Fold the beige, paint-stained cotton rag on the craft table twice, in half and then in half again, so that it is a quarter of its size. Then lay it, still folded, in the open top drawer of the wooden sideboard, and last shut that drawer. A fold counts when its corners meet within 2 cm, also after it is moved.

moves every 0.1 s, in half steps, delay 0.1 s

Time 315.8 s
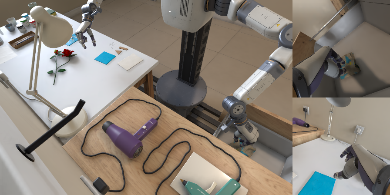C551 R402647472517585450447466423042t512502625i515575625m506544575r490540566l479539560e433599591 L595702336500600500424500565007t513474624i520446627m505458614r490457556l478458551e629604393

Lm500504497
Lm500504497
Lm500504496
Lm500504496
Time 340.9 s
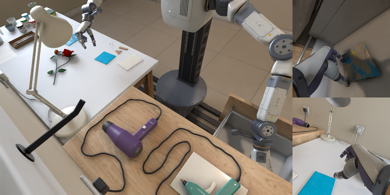C551 R402647472517585450447466423042t512502625i515575625m506544575r490540566l479539560e433599591 L602714306516597484533510594046t508512622i521438625m505465573r490459566l478460559e626615393

hold
Li500496500
Li500492501
Li500492501
Li500491500
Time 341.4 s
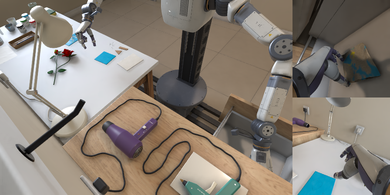C551 R402647472517585450447466423042t512502625i515575625m506544575r490540566l479539560e433599591 L602714306516597484533510594049t508512622i521432625m505465573r490459566l478460559e626615393

Li500492500
Li500492500
hold
Li500497500
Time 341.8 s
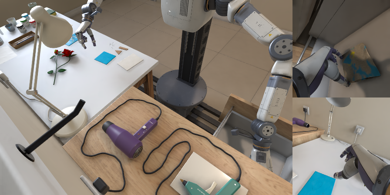C551 R402647472517585450447466423042t512502625i515575625m506544575r490540566l479539560e433599591 L602714306516597484533510594054t508512622i521422626m505465573r490459566l478460559e626615393

hold
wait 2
L501496499
L501486499
L501476499
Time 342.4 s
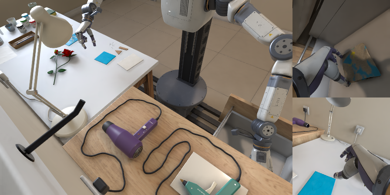C551 R402647472517585450447466423042t512502625i515575625m506544575r490540566l479539560e433599591 L602714306516597484533510594056t509512622i521419626m505465573r490459566l478460559e626614393

L500468500
L498460507500498503500
L500454514501494504500
L501444527504490507500
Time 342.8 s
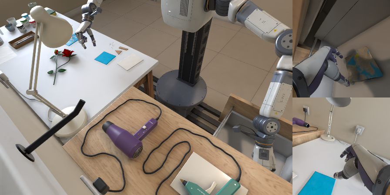C551 R402647472517585450447466423042t512502625i515575625m506544575r490540566l479539560e433599591 L602707307515597483532511594055t509512622i521419626m505465573r490459566l478460559e630610394

L499438537505486509500
L499442548505486509500
L497452555505488509500
L498462559505490509500
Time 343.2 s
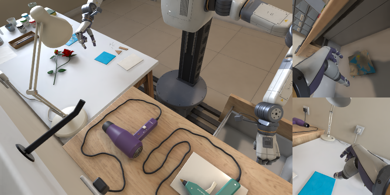C551 R402647472517585450447466423042t512502625i515575625m506544575r490540566l479539560e433599591 L602694316511599488522510597055t509512622i521419626m505465573r490459566l478460559e640603401

L498468559505490506500
L498472551504492504500
L499478540504494504500
L501488524503496503500
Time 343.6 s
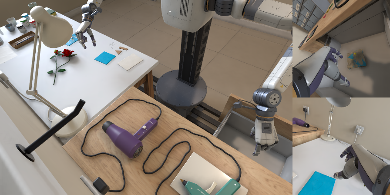C551 R402647472517585450447466423042t512502625i515575625m506544575r490540566l479539560e433599591 L601687328507599491515508599055t509512622i521419626m505465573r490459566l478460559e649600409

hold
hold
hold
hold
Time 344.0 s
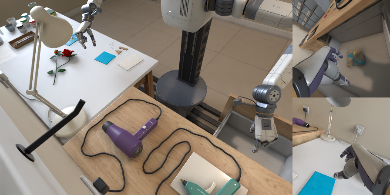C551 R402647472517585450447466423042t512502625i515575625m506544575r490540566l479539560e433599591 L601686330506599492514507599055t509512622i521419626m505465573r490459566l478460559e651599411

L500484503499500501500t506490502i503504500m500498518
L500466506496500501500t506484502i503510500m501469551
L504438510493498501500t504486501i502511500m501465548
L504416516493498501500t501489500i501506500
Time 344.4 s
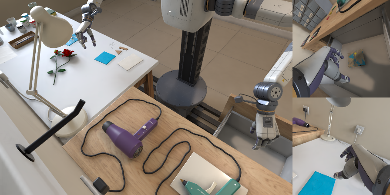C551 R402647472517585451447466423042t512502625i515575625m506544575r490540566l479539560e433599591 L601682330506599490514509599046t515500625i523425626m505452611r490459566l478460559e652598412

Re500498500 L506404521491498503500t500489500i500503500m501488506e538496552
L511402526489500502500t500489500e541502558
L523410542484498504500t500489500
L538424561481496504500t500488500
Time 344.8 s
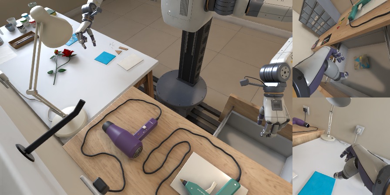C551 R402647472517585451447466423042t512502625i515575625m506544575r490540566l479539560e433599591 L603661335504598482512517598041t515486625i524430626m507431625r490459566l478460559e660597423

L550440577477496505500t500493499i500504499m500503499r500500499
L555460585474498505500t500496500i500501500m499500500r500501500e544506632
Re500502500 L558488588474496505500t501493499i500503499m500503499r500500499e532522642
L560510587474496505500t501485497i499506498m500506498r500500497l501500498e520538649
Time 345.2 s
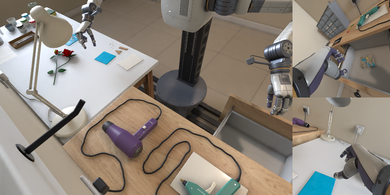C551 R402647472517585450447466423042t512502625i515575625m506544575r490540566l479539560e433599591 L613650351502594465509535593030t515477624i524432625m506432625r490460566l478460559e670597447

L557528584477496505500t500499500i500498500m500499500r500500501l501501500e504556650
L551542575480498505500r500500501e489562640
L536552556481498504500e481556603
L522560537483498502500m500498501l500500501e487526556
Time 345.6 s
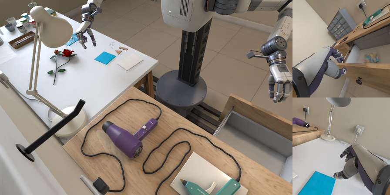C551 R402647472517585450447466423042t512502625i515575625m506544575r490540566l479539560e433599591 L625656367500587450505550586027t515474624i524431625m506432625r490460566l479461559e671608478

L512570522484498504500e494516520
L505582511484498504500t500501500e494530500
L497582503486498502500e492548488
L489572494487498501500e494546476
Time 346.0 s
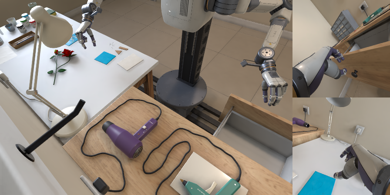C551 R402647472517585450447466423042t512502625i515575625m506544575r490540566l479539560e433599591 L626671371499580440502560580030t515475624i524431625m506430625r490460566l479461560e668615485

L488552490e495532469
L486532488497500500500e500516467
L492516491e502506476
Le502500487
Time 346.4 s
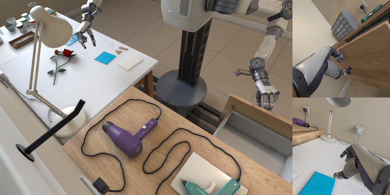C551 R402647472517585451447466423042t512502625i515575625m506544575r490540566l479539560e433599591 L624681369499577436501564577030t515476624i524431625m506430625r490460566l479461560e667622480

L500500500500500500500
hold
hold
L496502496
L493502493e491522505
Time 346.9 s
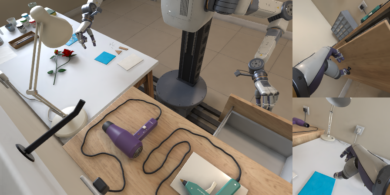C551 R402647472517585450447466423042t512502625i515575625m506544575r490540566l479539560e433599591 L624682369499577436501564577030t515476624i524431625m506430625r490460566l479461560e667623479

L488504484e481546515
L482506478e474560513
L478502474e477552499
L484500480
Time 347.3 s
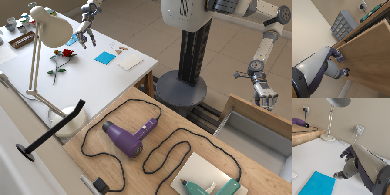C551 R402647472517585450447466423042t512502625i515575625m506544575r490540566l479539560e433599591 L622682366499577436501564577028t515476624i523434624m506430625r490460566l479461560e664631480

Li502491502
Li503488503
L489504491i503486503
Li504484503
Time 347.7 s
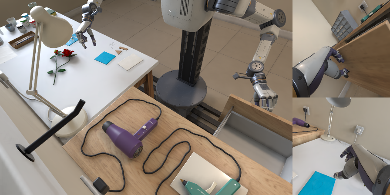C551 R402647473517585450447466423042t512502625i515575625m506544575r490540566l479539560e433599591 L621682365499576435500565576025t515476624i521440623m506430625r490460566l479461560e662635481

Li505483503
Li505481503
Li506480503
Li506479503
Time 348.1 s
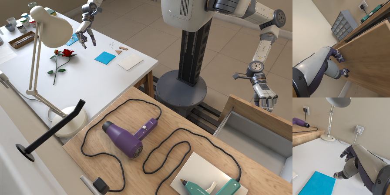C551 R402647473517585450447466423042t512502625i515575625m506544575r490540566l479539560e433599591 L621682365499576435500565576026t515476624i522438624m506430625r490460566l479461560e662635481

Li506478503
Li506478502
Li506477502
Li506476502
Li506476502
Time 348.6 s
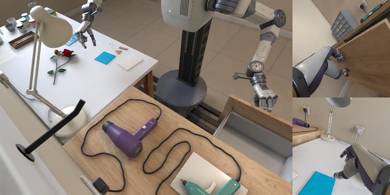C551 R402647473517585450447466423042t512502625i515575625m506544575r490540566l479539560e433599591 L621682365499577436500564577028t515476624i523435625m506430625r490460566l479461560e662634481

L490500490501504499500i506476501
L492502491504514499500i506475501e515474481
L495504494509526497500i506475501e526450473
L494506497511532498500e528442471
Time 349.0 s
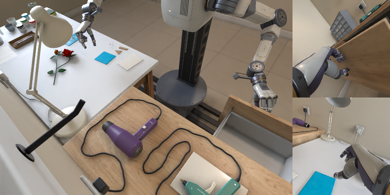C551 R402647473517585450447466423042t512502625i515575625m506544575r490540566l479539560e433599591 L621683365498577437503563577029t515476624i524432625m506430625r490460566l479461560e663632480

L493508498513532496500e522452474
L490510495513532496500e512474481
L486510494513534496500i505485500e505492485
L486510494513534496500i505486500
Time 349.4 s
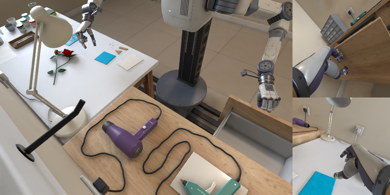C551 R402647473517585450447466423042t512502625i515575625m506544575r490540566l479539560e433599591 L622684366487582444521557579033t515476624i524425626m506430625r490460566l479461560e667624478

L485512492514532495500i505487501
L481508485510522496500i505488501
L474506478i505488501
L461504465i504486501
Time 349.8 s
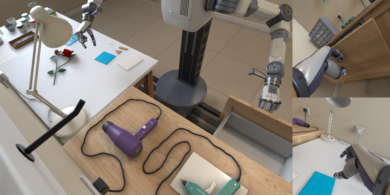C551 R402647473517585450447466423042t512502625i515575625m506544575r490540566l479539560e433599591 L621685366478586454537551578031t515476624i524429626m506431625r490460566l479461560e666627478

L450506453i504486501
L440506442
L433504434m501497500
L426504427
